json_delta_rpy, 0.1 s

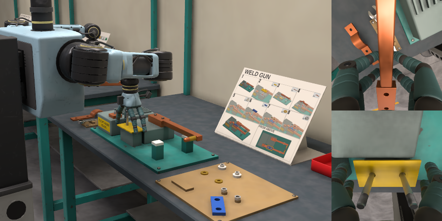R 434 108 68, 0 0 -100, -10 -100 0, 112, tips 19 -73 127, 19 73 127, -19 73 127, -19 -73 127. L 469 437 174, 0 0 -100, -59 -81 0, 17, tips 19 16 130, 19 -18 131, -19 -17 131, -19 16 131. Base. Camera -527 -1288 611, 61 75 -27, 78 -63 1

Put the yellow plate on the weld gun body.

{"right": {"position": {"x": 0.1, "y": 0.0, "z": 7.0}}, "left": {"grip": 0.02}}
